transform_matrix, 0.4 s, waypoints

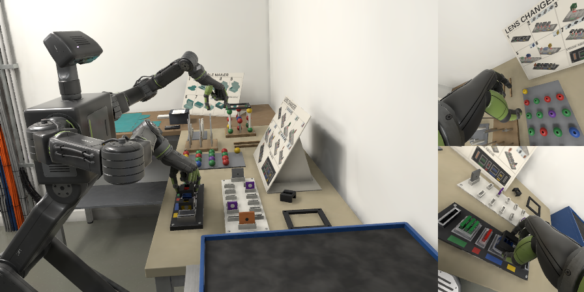R 385 -66 73, 0 1 -100, 99 11 0, 24, tips 15 20 124, 14 73 125, 7 45 63, -10 42 56, -22 41 51. L 441 431 238, 0 -1 -100, -91 -41 0, 37, tips 15 -11 124, 15 -82 125, 7 -44 74, -10 -40 66, -22 -39 59. Base. Camera 621 -1191 558, -11 95 -29, 99 9 -6
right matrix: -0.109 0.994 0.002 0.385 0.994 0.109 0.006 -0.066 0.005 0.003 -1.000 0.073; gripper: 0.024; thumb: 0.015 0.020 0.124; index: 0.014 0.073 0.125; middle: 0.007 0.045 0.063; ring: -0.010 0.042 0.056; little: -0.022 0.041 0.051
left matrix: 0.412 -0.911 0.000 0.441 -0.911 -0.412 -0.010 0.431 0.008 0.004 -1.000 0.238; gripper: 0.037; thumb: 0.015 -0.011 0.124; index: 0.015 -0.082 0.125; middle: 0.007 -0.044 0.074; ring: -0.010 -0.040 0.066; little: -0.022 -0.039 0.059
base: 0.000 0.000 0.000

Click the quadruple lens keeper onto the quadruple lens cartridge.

right matrix: -0.109 0.994 0.003 0.385 0.994 0.109 0.006 -0.066 0.006 0.004 -1.000 0.055; gripper: 0.009; thumb: 0.017 0.041 0.119; index: 0.017 0.052 0.120; ring: -0.010 0.042 0.057; little: -0.021 0.041 0.052
left matrix: 0.412 -0.911 -0.001 0.441 -0.911 -0.412 -0.010 0.430 0.009 0.004 -1.000 0.238; gripper: 0.038; index: 0.015 -0.083 0.125; ring: -0.010 -0.041 0.066; little: -0.021 -0.039 0.059
